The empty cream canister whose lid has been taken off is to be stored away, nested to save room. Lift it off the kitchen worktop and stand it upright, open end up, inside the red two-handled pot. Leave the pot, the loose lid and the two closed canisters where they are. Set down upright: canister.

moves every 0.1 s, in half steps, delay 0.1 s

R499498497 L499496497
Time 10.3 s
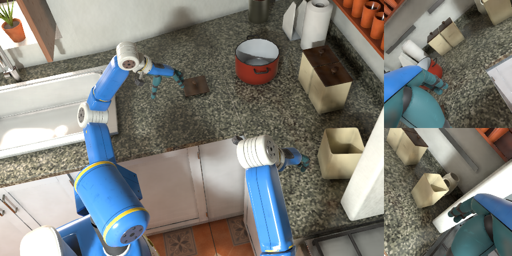C549 R544715388500600500590500543096t515488623i521606624m504606625e526714309 L458729495500600500410500457096t515512623i521394624m504394625e384743483

B505500500
B518500500
B533500500
B545500500
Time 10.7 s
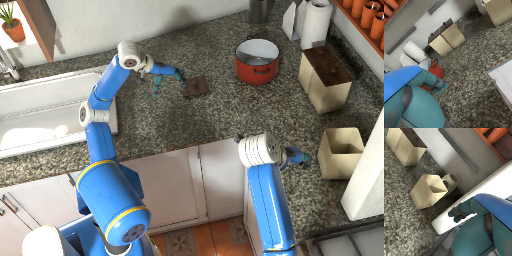C549 R547714390501600500590499543096t515488623i521606624m504606625e529714310 L461728496501600500410501457096t515512623i521394624m504394625e387743484

R514506503 B550500500
B548500500
L492494493 B541500500
B526500500
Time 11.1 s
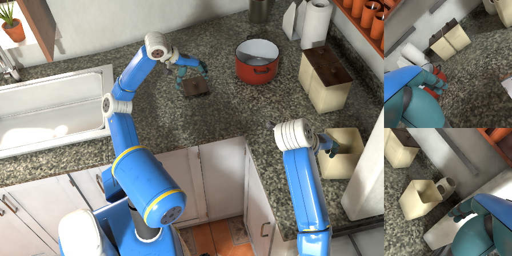C549 R570716401499600500590501543096t515488623i521606624m504606625e551714321 L484729507499600499410499457096t515512623i521394624m504394625e409743494

hold
hold
hold
hold
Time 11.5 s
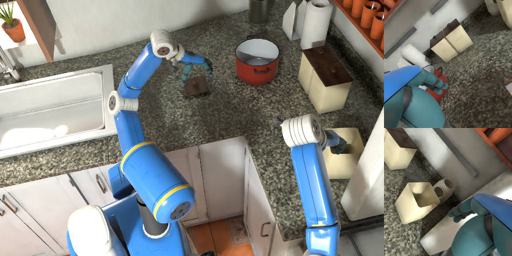C549 R571714401500600500590500543096t515488623i521606624m504606625e553714321 L484728507500600500410500457096t515512623i521394624m504394625e411743496

hold
hold
hold
hold
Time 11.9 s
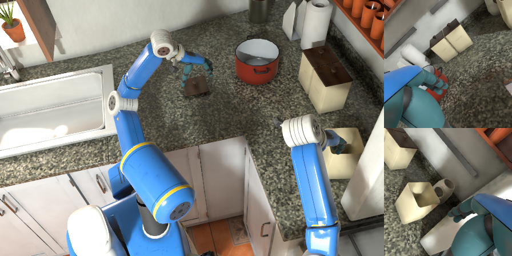C549 R572715401500600500590500543096t515488623i521606624m504606625e553714322 L485729508500600500410500457096t515512623i521394624m504394625e411743496

hold
Le509510505
Le520514509
Lt500499500i500501500m500501500e528518511
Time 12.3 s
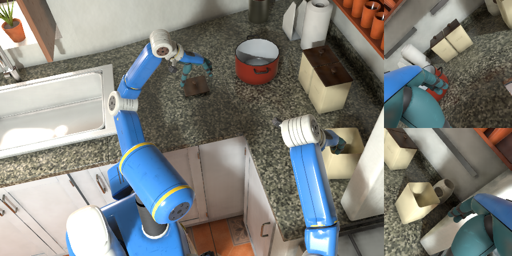C549 R571715401500600500590500543096t515488623i521606624m504606625e553714322 L485728507500600500410500457096t515512623i521394624m504394625e412744496

L513498489t500489501i500512501m500512500
L535500474501502498500t500488501i500514501e502480497
L560502460501506494500t500486501i500513500m500512500e493466492
L580502449502508492500t500487500i500512500m500512500e502460492
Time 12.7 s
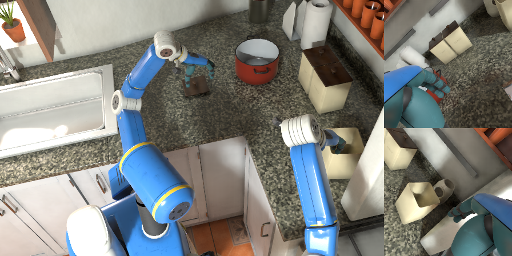C549 R571715401500600500590500543096t515488623i521606624m504606625e553714322 L491729504501600500409501459077t515500624i521409625m504406625e414742496

L592504444501510489500t500488500i500512500m500512500e522468498
L595504442502510488500t500488500i500512500m500512500e558494512
L598504441501512487500t500489500i500512500m500512500e582520522
L599504439501514487500t500490500i500512500m500512500
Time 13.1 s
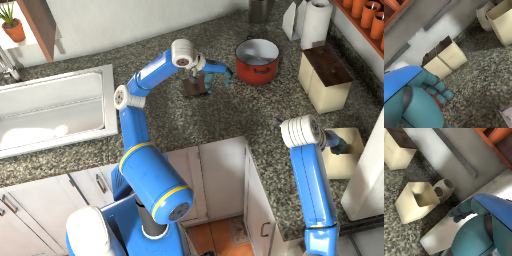C549 R571715401500600500590500543096t515488623i521606624m504606625e553714322 L511730493508600501407508465047t515485625i521424625m504421625e424740498

L596504440503516486500t500491500i500505500m500512500
L595504439504516484500t500491500i500505500m500505500
L595504439503516483500t500497500i500503500m500504500
L594506441503514483500i500501500m500501500
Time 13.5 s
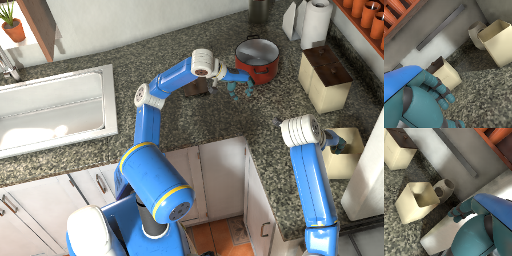C549 R571715401500600500590500543096t515488623i521606624m504606625e553714322 L528732483516599502405516474029t515475625i521431625m504431625e438743500

L595506442503514483500t500495499i500504499m500504499
R499498497 L595506442503516483500t500499500i500501500m500501500e586524487
L595504442503516486500t500494498i500505499m500502499e586526482
L593504442503516486500t500501500i500499500m500499500
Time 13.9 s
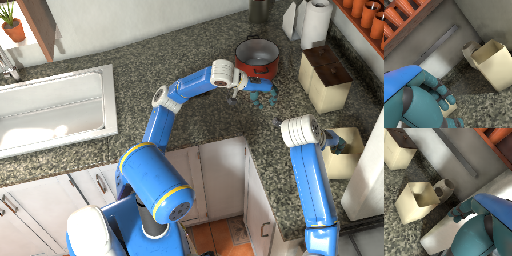C549 R571715401500600500590500543096t515488623i521606624m504606625e553714322 L548733472527596501405527485024t515473624i521434625m504434625e455747498

L594506441503514486500t500501500
L594510441502514485500
L593514442502512485500
L592518444503512486500
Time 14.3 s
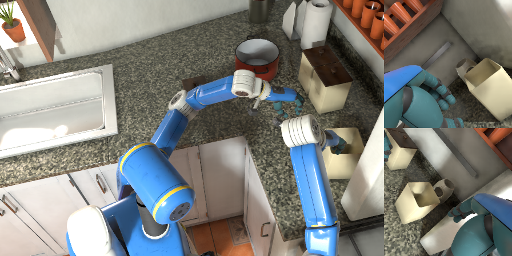C549 R572715401500600500590500543096t515488623i521606624m504606625e553714322 L571736459537593500407537496025t515473624i521433625m504433625e474751492

L591524446502510488500
L587528448501510489500
L575532453502508492500
L564532461501504494500
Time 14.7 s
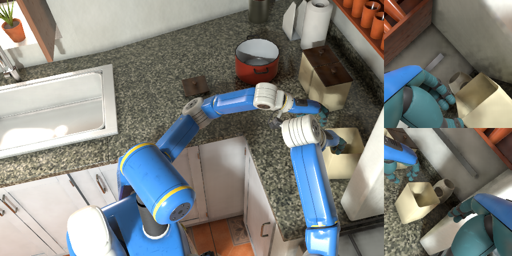C549 R572715401500600500590500543096t515488623i521606624m504606625e553714322 L589742449542591498409542503025t515473624i521433625m504433625e486755484

L547528469500502496500
L533522478
L520514486
hold
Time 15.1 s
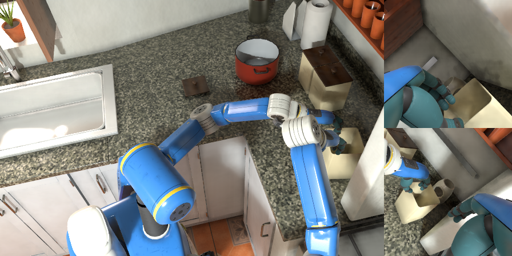C549 R572715401500600500590500543096t515488623i521606624m504606625e553714322 L597747444544590498410544504025t515473624i521433625m504433625e491757480

L501498498
hold
hold
hold
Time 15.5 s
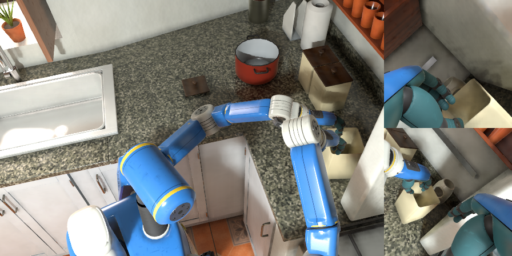C549 R572715401500600500590500543096t515488623i521606624m504606625e553714322 L597747444544590498410544504025t515473624i521433625m504433625e491757480

hold
L497496498
L494494499
hold
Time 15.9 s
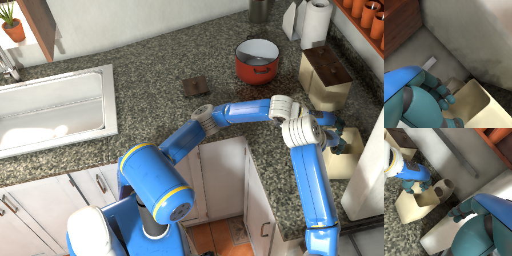C549 R572715401500600500590500543096t515488623i521606624m504606625e553714322 L597747444544590498410544504025t515473624i521433625m504433625e491757480

hold
hold
L497518498
L497538498t500496500i500504500m500504500
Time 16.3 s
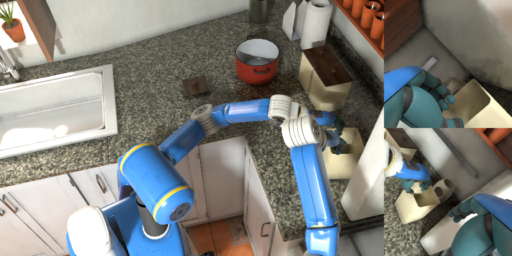C549 R572715401500600500590500543096t515488623i521606624m504606625e553714322 L597748444544590498410544504025t515473624i521433625m504433625e491758480

L496552500
L497552501500502500500t500491500i500509500m500510500
L498546499t500498500i500501500m500501500e489522507
L498534499t501489497i500507498m500503499e493514505
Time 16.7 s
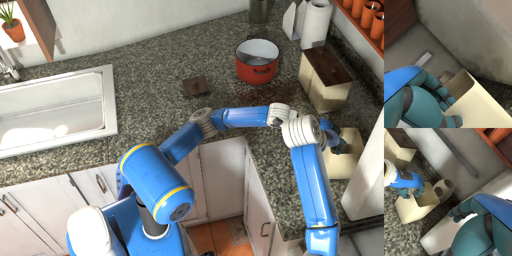C549 R572715401500600500590500543096t515488623i521606624m504606625e553714322 L597759444544590498410544505012t515467624i521440625m504440625e488764482

L498516499t502480492i499511495m500504497
L498506499t503475489i499515493m500507496
Lt502482492i499511495
Lt502484493i500513494m500505498
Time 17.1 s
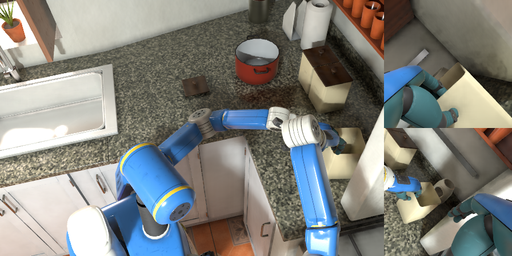C549 R572715401500600500590500543096t515488623i521606624m504606625e553714322 L597761444544590498410544505000t516457620i520444623m504443623e488765482

hold
L497494498t502484493i499514494m500506498
L498486496i498515494
L499474497t502483493m501507498
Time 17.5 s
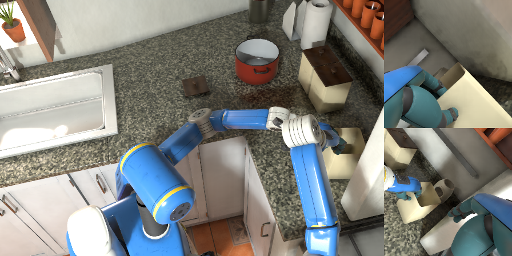C549 R572715401500600500590500543096t515488623i521606624m504606625e553714322 L597761444544590498410544505000t516457621i520444623m504443623e488765482

L498456499
L497442498
L495436497t503481491i501516493m500507497
L497442498
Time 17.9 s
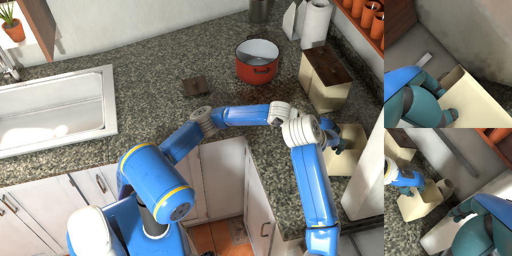C549 R572715401500600500590500543096t515488623i521606624m504606625e553714322 L597752444543590498410543505000t515457621i520444624m504444624e490760481

L497462498
L497482498
hold
hold
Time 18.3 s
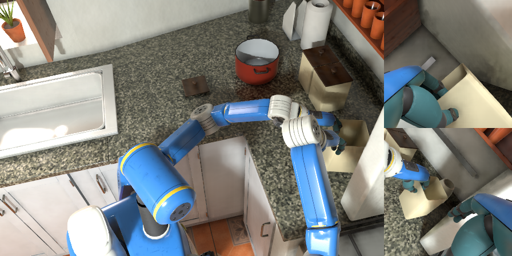C549 R572715401500600500590500543096t515488623i521606624m504606625e553714322 L597748444543590498410543505000t516457622i521445624m504444624e491757480

L487484523501498498500
L476472551501496498500
L464462576499492497500
L458458589499488497500
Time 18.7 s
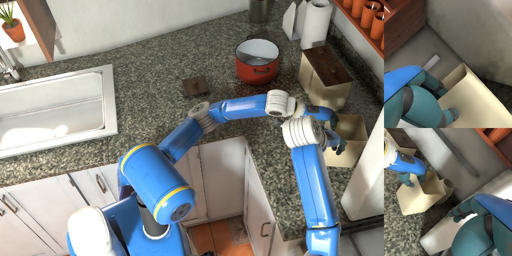C549 R572715401500600500590500543096t515488623i521606624m504606625e553714322 L593744453544590499410544502000t516457622i521445624m504443624e486756484

L454454596499484497500
L453452595501482498500m501509495
L453452595501480498500
L453452595501478498500e457474524
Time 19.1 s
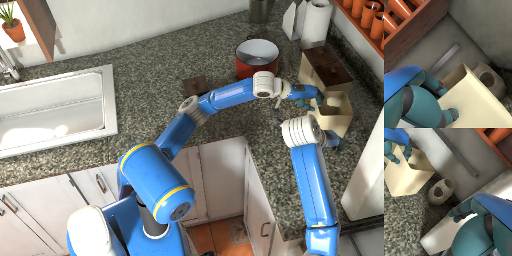C549 R572715401500600500590500543096t515488623i521606624m504606625e553714322 L585737470544590504411544493000t516457622i521445624m505444624e480754488

L453454598499474497500
L452458597499474497500
L453462598500472496500
L452466600502472497500
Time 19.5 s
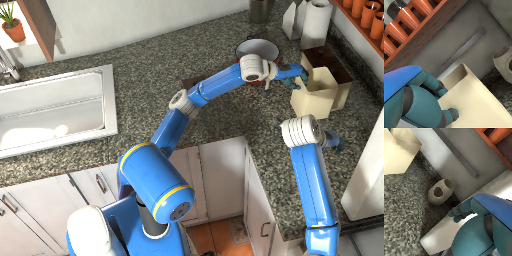C549 R572715401500600500590500543096t515488623i521606624m504606625e553714321 L576729490544589511414545478000t516457622i521445624m505444624e471749493

L453472602502470497500
L454476601501470498500
L454482601499470497500
L455484603500472496500
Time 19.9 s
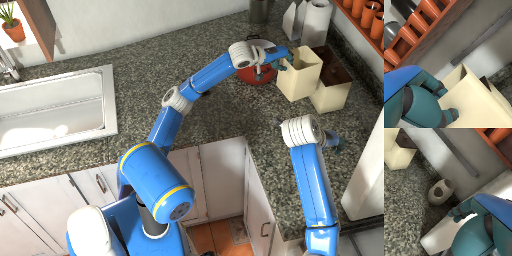C549 R572715401500600500590500543096t515488623i521606624m504606625e553714321 L566724515542589521422546458000t516457622i521445624m505444624e463746496

L456492601502472497500e473494507
L458494602502472497500t503482492e478490506
L458498602502474497500e481492505
L457498604502476497500
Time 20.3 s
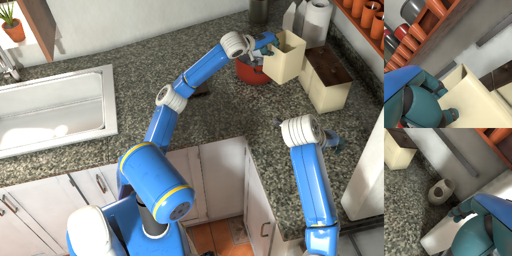C549 R571715401500600500590500543096t515488623i521606624m504606625e553714322 L558724536539588528432548445000t516458622i521445624m505444624e458744497

L457500604501478498500
L458498602501480498500
L462498596502484497500
L464496588502486497500
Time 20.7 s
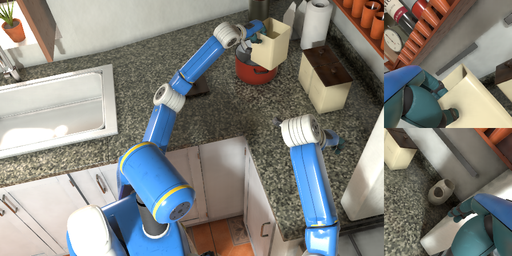C549 R571715401500600500590500543096t515488623i521606624m504606625e553714322 L549725558535588533440548436000t516458622i521445624m505444624e457743497

L467496573503490499500
L473496560503494499500
L479494545
L484494532
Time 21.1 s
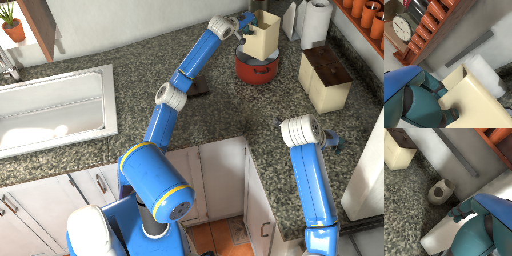C549 R572715401500600500590500543096t515488623i521606624m504606625e553714321 L544726572534588535443548433000t516458622i521445624m505444624e459741496

L491494516
hold
L499492495
hold
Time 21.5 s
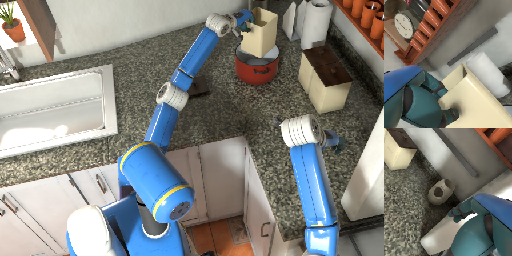C549 R572715401500600500590500543096t515488623i521606624m504606625e553714321 L543726575534587535444548433000t516458622i521445624m505444624e460740496

hold
hold
hold
L498490492
